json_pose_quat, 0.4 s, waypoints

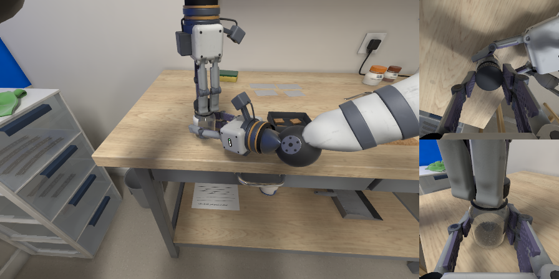R 495 40 935, 63 73 -26, 76 -65 0, 53. L 494 38 1004, 0 -1 -100, -91 -42 0, 45. Camera 129 5 1182, 77 4 -63, 6 -100 0
{"right": {"position": [0.495, 0.040, 0.935], "rotation": [0.253, -0.720, -0.332, -0.555], "gripper": 0.053}, "left": {"position": [0.494, 0.038, 1.004], "rotation": [0.002, 0.842, -0.539, 0.003], "gripper": 0.045}}

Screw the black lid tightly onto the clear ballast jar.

{"right": {"position": [0.495, 0.039, 0.934], "rotation": [0.252, -0.721, -0.329, -0.556], "gripper": 0.043}, "left": {"position": [0.493, 0.039, 1.003], "rotation": [-0.004, 0.842, -0.540, 0.001], "gripper": 0.036}}
